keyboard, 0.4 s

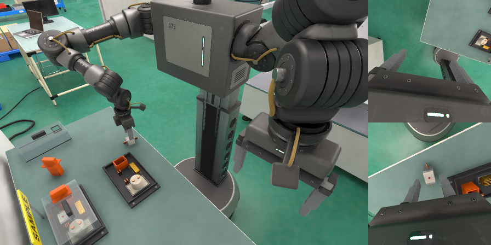R -269 655 687, 0 100 0, 53 0 -85, 48. L 141 313 196, 0 100 0, -74 0 68, 110. Base. Camera 719, -1 65 76, 100 2 0

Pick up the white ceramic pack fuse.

R> a1 f16
